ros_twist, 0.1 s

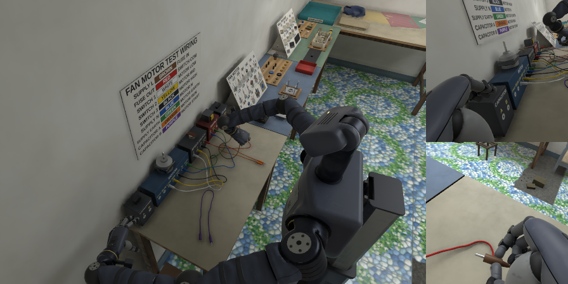R 440 -502 73, 15 -41 -90, -99 -8 -12, 1, tips 17 34 106, 18 56 108, 6 44 67, -10 42 61, -21 41 55. L 639 240 152, -16 -58 -80, -44 76 -47, 96, tips 15 12 123, 21 -106 124, 4 -106 125, -13 -107 122, -28 -104 102. Camera 188 613 1166, 25 -67 -70, -93 -36 1

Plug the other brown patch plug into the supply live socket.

right_twist: {linear: {x: 0.054, y: -0.051, z: -0.002}, angular: {x: 0.03, y: -0.14, z: 0.65}}
right_gripper: {position: 0.000}
right_thumb: {thumb_x: 0.000, thumb_y: 0.000, thumb_z: 0.000}
right_index: {index_x: 0.000, index_y: 0.000, index_z: 0.000}
right_middle: {middle_x: 0.000, middle_y: 0.000, middle_z: 0.000}
right_ring: {ring_x: 0.000, ring_y: 0.000, ring_z: 0.000}
right_little: {little_x: 0.000, little_y: 0.000, little_z: 0.000}
left_twist: {linear: {x: 0.000, y: 0.000, z: 0.000}, angular: {x: 0.00, y: 0.00, z: 0.00}}
left_gripper: {position: 0.096}
left_thumb: {thumb_x: 0.000, thumb_y: 0.000, thumb_z: 0.000}
left_index: {index_x: 0.000, index_y: 0.000, index_z: 0.000}
left_middle: {middle_x: 0.000, middle_y: 0.000, middle_z: 0.000}
left_ring: {ring_x: 0.000, ring_y: 0.000, ring_z: 0.000}
left_little: {little_x: 0.000, little_y: 0.000, little_z: 0.000}
